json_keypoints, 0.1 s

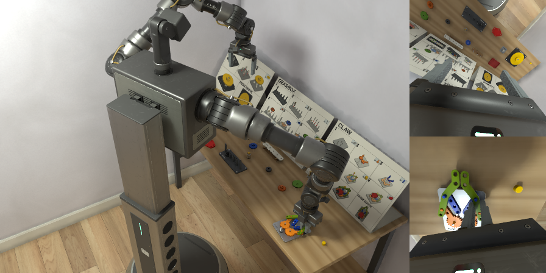R 234 -558 30, 0 0 -100, -18 -98 0, 13. L 538 -12 460, 0 0 -100, 0 100 0, 110. Base. Camera -867 -938 1449, 59 49 -64, 62 -78 -2
{"right": {"points": [234.0, -557.8, 150.3, 237.3, -541.6, 30.3, 231.3, -573.8, 30.2]}, "left": {"points": [537.7, -12.4, 580.4, 537.6, 52.7, 460.4, 537.6, -77.3, 460.4]}, "base": [0.0, 0.0, 0.000]}

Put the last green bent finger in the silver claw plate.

{"right": {"points": [234.0, -558.2, 149.5, 238.5, -534.6, 29.5, 229.9, -581.5, 29.4]}, "left": {"points": [537.5, -12.5, 580.3, 537.5, 52.6, 460.4, 537.5, -77.4, 460.3]}}
